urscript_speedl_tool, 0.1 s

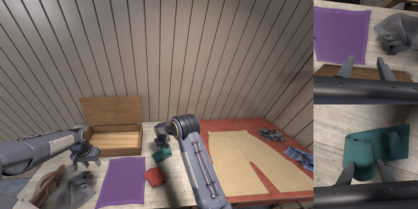R 53 745 498, 12 99 6, -90 13 -41, 52. L -338 575 282, 1 100 0, -100 1 -7, 51. Base. Camera 796, 0 56 83, 100 0 0

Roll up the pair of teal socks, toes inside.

speedl(in_tool([-0.008, 0.020, 0.057, 0.11, 0.02, -0.04]), a=5) # right
rq_move(134) # right
speedl(in_tool([0.000, 0.000, 0.000, 0.00, 0.00, 0.00]), a=5) # left
rq_move(137) # left
set_base([0.000, 0.000, 0.00])
